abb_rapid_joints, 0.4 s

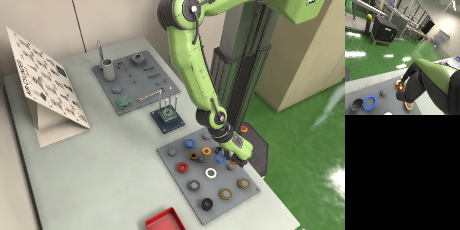R joints -57 97 100 12 65, 346 -406 97, 0 1 -100, 78 63 1, 16, tips 15 26 124, 15 69 125, 6 44 71, -10 41 62. Torso joints 848. Base. Camera 637 -837 881, -54 34 -77, 49 87 3
MoveAbsJ [-56.5,96.6,100.4,12.4,64.6], vmax, fine, tool0;
g_MoveTo 15.7;
Set_thumb [14.9,25.6,123.9];
Set_index [15.3,68.6,125.0];
Set_middle [6.3,43.9,70.6];
Set_ring [-10.0,40.9,62.2];
Set_torso [848.0];
Set_base [0.0,0.0,0.0];

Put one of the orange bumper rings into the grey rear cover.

MoveAbsJ [-56.7,96.1,100.7,11.5,64.1], vmax, fine, tool0;
g_MoveTo 13.2;
Set_thumb [15.1,27.6,123.5];
Set_index [15.3,66.6,124.7];
Set_middle [6.2,43.8,71.2];
Set_ring [-10.0,40.9,62.1];
Set_torso [861.7];
